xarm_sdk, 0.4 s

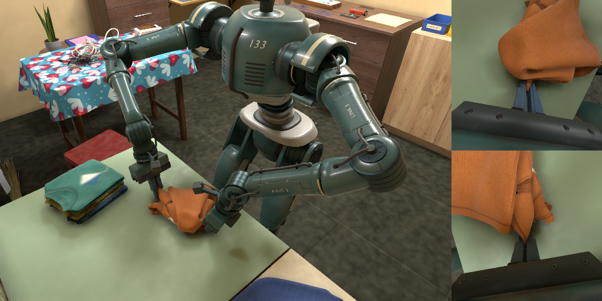R 422 -42 14, 0 26 -97, 100 4 1, 3. L 386 165 16, 14 -39 -91, -95 -31 -1, 5. Base. Camera 747 640 738, -53 -59 -61, -75 67 -1
right.set_servo_cartesian([421.9, -41.8, 14.2, 179.6, -14.8, 92.4])
right.set_gripper_position(26)
left.set_servo_cartesian([385.7, 165.5, 15.5, -179.1, -24.5, -72.3])
left.set_gripper_position(41)
base.move(0.0, 0.0, 0.0)

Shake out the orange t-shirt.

right.set_servo_cartesian([423.3, -41.7, 16.7, 179.3, -14.8, 92.5])
right.set_gripper_position(22)
left.set_servo_cartesian([387.3, 166.3, 18.2, -179.2, -24.4, -72.2])
left.set_gripper_position(23)
base.move(-0.1, -0.1, 0.0)
